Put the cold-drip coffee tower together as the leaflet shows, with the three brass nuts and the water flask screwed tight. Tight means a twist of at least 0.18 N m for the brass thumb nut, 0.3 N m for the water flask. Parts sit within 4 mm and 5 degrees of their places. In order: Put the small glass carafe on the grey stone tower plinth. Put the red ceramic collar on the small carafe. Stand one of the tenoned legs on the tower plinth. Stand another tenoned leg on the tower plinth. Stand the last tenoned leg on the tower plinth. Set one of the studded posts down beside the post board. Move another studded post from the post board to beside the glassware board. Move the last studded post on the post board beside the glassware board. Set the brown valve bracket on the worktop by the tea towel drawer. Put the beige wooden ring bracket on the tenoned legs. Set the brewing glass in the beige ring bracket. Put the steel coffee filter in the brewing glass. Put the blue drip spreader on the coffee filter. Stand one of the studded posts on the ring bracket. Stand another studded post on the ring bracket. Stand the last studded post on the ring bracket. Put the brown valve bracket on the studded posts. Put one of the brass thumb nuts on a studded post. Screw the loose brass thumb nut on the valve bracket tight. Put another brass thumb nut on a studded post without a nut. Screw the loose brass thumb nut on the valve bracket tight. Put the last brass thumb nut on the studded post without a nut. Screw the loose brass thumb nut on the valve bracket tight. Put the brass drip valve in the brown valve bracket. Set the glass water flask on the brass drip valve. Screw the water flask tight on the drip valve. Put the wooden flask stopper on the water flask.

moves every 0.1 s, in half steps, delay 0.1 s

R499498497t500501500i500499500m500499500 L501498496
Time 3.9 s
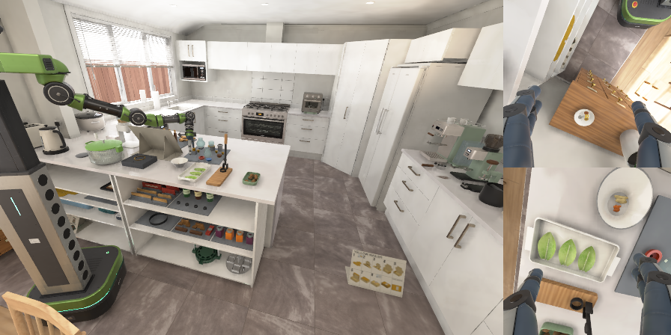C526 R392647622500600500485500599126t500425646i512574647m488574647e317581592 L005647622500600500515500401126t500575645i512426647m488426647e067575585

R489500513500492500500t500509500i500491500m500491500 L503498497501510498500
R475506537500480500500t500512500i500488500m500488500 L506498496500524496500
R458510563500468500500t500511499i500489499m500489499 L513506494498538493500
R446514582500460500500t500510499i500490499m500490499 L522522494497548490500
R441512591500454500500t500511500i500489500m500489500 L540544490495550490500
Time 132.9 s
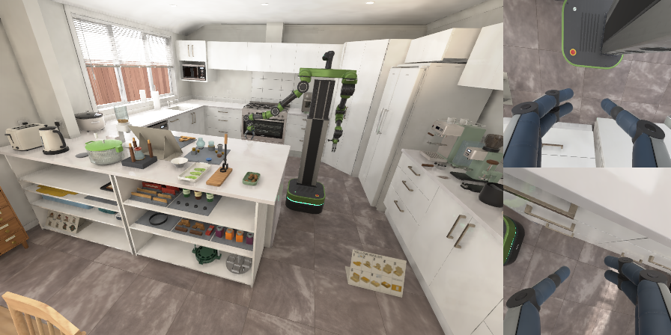C526 R505693850484595473403481488049t500466646i512533646m488532646e576608845 L751710812500600500526500597040t500529645i512472646m488472646e770609865

R464472509486550499500
R467470508486550499500
R467468506485552500500
R467466506487552501500
R470466505486552503500
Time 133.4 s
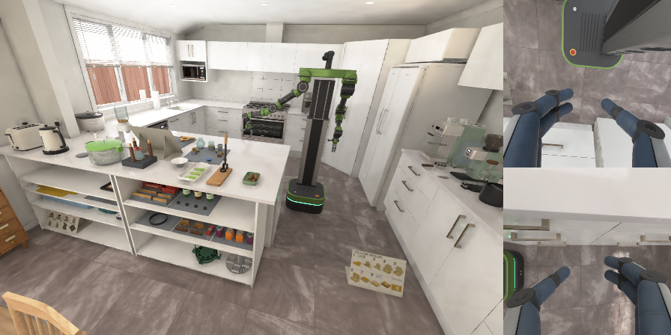C526 R497688852476593471404482523049t500466646i512533646m488532646e572602850 L751710812501600500526500597040t500529645i512472646m488472646e770609865

R472464506486550503500
R472462506485550505500
R471458503485550505500
R473458504485552505500
R474456505484552507500
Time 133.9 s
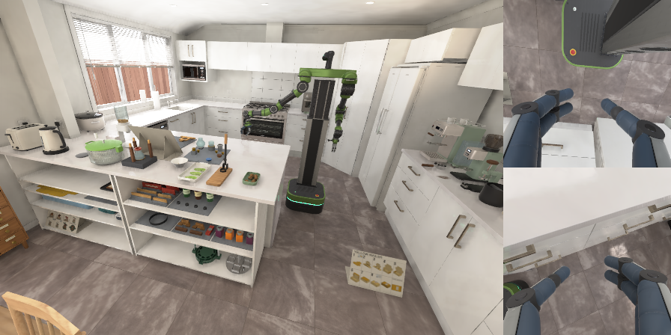C526 R491681853465590473419485556049t500466646i512533646m488532646e576606852 L751710812501600500526500597040t500529645i512472646m488472646e770609865

R477456504484552507500
R478454502486550509500
R476454501487550510500
R475454503487550510500
R473454502487552510500
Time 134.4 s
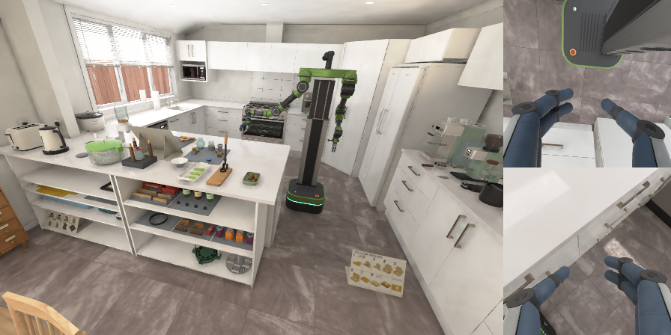C526 R485673854452586480443488582049t500466646i512533646m488532646e583613851 L751710812501600500526500597040t500529645i512472646m488472646e770609865

R473452504489552511500
R475452503490552513500
R473450502490550513500
R474450500492550514500
R474450500492550514500
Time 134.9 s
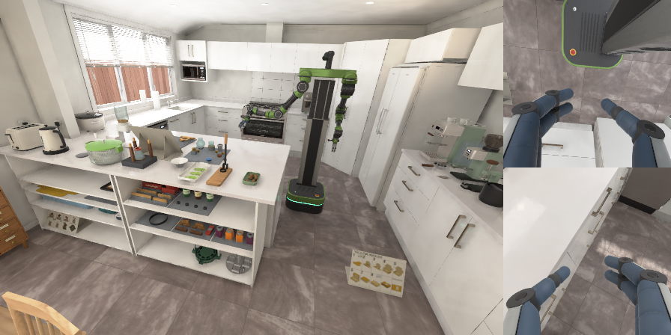C526 R480664855441581492476491597049t500466646i512533646m488532646e590618848 L751710812501600500526500597040t500529645i512472646m488472646e770609865

R475448503494552515500
R477450504494552515500
R474450505496552516500
R475452503498550516500
R473450502498552516500
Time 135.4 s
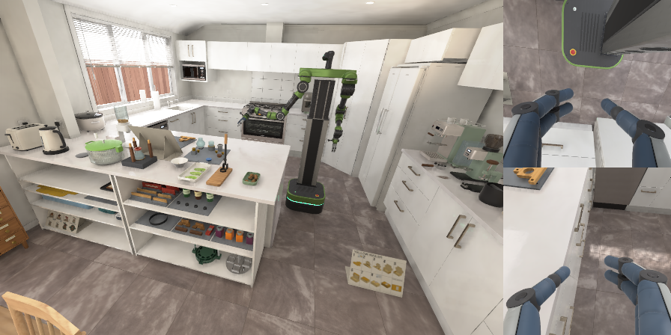C526 R474655857435575511511495599049t500466646i512533646m488532646e594622844 L751710812501600500526500597040t500529645i512472646m488472646e770609865

R473452502500552515500
R473454502500552515500
R473454502503552514500
R475454503503552514500
R474452505504552512500
